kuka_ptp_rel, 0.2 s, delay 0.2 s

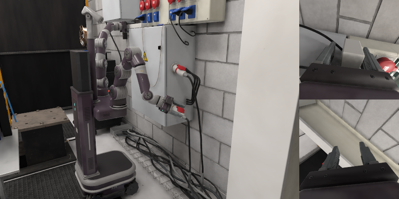R joints 79 22 9 126 -56 -52 67, 314 -609 837, 74 -52 -42, 65 41 64, 56. L joints 48 4 -7 67 -110 -52 32, 509 386 1359, 100 0 -1, 1 0 100, 73. Torso joints 476. Camera -475 -1574 1271, 49 83 -28, 86 -51 -2

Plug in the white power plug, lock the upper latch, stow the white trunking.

L: PTP_REL {A1 -0.02, A2 -0.21, A3 0.10, A4 0.27, A5 0.44, A6 0.26, A7 -0.60}
L: GRIP(30.1)
